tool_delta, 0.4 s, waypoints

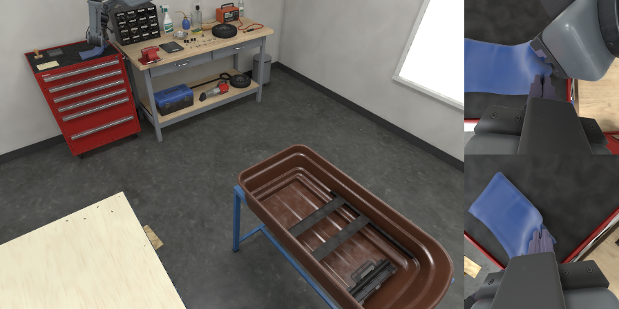R -1121 1003 2532, -41 91 2, 4 -1 100, 4. L -1075 1000 2472, -29 75 59, 87 -5 49, 7. Base. Camera 2049, 0 68 74, 100 0 0

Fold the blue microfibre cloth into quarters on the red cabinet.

R466514529499500503498 L472523536496500505499 B500500500
